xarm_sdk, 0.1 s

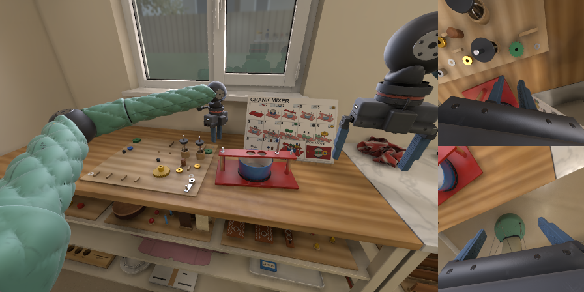R 557 -147 261, 0 0 -100, 0 -100 0, 110. L 819 316 108, -1 0 -100, 94 -34 0, 28. Base. Camera 147 35 462, 82 33 -48, 37 -93 0
right.set_servo_cartesian([556.7, -147.1, 261.2, 179.9, 0.1, 0.0])
right.set_gripper_position(850)
left.set_servo_cartesian([819.0, 316.2, 108.0, -179.7, 0.3, 70.0])
left.set_gripper_position(220)
base.move(0.0, 0.0, 0.0)

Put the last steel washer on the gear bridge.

right.set_servo_cartesian([556.6, -147.1, 261.1, 179.9, 0.1, 0.0])
left.set_servo_cartesian([856.4, 342.2, 81.9, -180.0, 0.1, 70.0])
